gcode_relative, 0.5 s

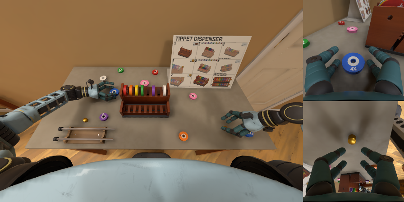R 285 -372 56, 15 39 -91, -94 35 0, 35, tips 19 -26 131, 19 25 131, -19 26 131, -19 -26 131. L 517 246 30, 32 -89 -32, -94 -34 0, 69, tips 19 43 131, 19 -43 131, -19 -43 131, -19 43 131. Base. Head 0 58. Camera 121 0 542, 53 0 -85, 0 -100 0

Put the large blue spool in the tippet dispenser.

T1 G91 G1 X0.0 Y0.0 Z0.0 A0.0 B0.0 C0.0 S35.3
T2 G91 G1 X0.8 Y-2.0 Z-2.2 A0.0 B0.0 C0.0 S61.0
T2 M100 (thumb) 0.0 -3.2 0.0
T2 M100 (index) 0.0 2.4 0.0
T2 M100 (middle) 0.0 3.3 0.0
T2 M100 (ring) 0.0 -3.3 0.0
